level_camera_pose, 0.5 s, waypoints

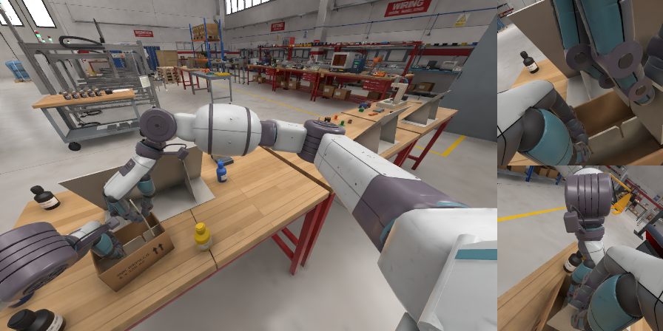R -300 372 304, -6 100 -3, -70 -6 -71, 0, tips 21 49 153, 31 66 154, 5 68 154. L -383 478 254, 13 98 14, 74 0 -67, 0, tips 22 -50 153, 29 -68 154, 6 -68 154. Base. Head -34 34. Camera 1412, 0 57 82, 100 0 0
R425593326494600497430494429000t500500500i500500500m500500500 L404620314513598514574500433000t500500500i500500500m500500500 B500500500 E500500

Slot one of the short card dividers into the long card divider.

R421594322494600497430494429000t501513496i498489496m501496498 L404620313513598514574500433000t502483494i500511496m500505497
